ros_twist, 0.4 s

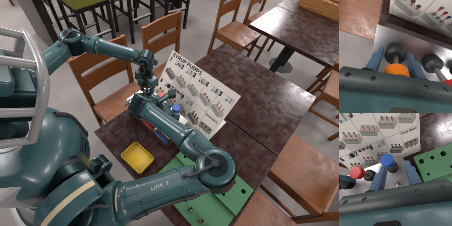R 473 -119 242, 69 -12 -71, -17 -98 0, 44. L 520 98 142, 0 0 -100, 8 -100 0, 55. Base. Camera 122 -376 850, 45 35 -82, 69 -72 7

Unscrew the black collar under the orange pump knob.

right_twist: {linear: {x: 0.000, y: 0.000, z: 0.000}, angular: {x: 0.00, y: 0.00, z: 0.00}}
right_gripper: {position: 0.044}
left_twist: {linear: {x: -0.001, y: 0.000, z: -0.003}, angular: {x: 0.00, y: 0.00, z: -1.44}}
left_gripper: {position: 0.034}
cmd_vel: {linear: {x: 0.000, y: 0.000}, angular: {z: 0.000}}
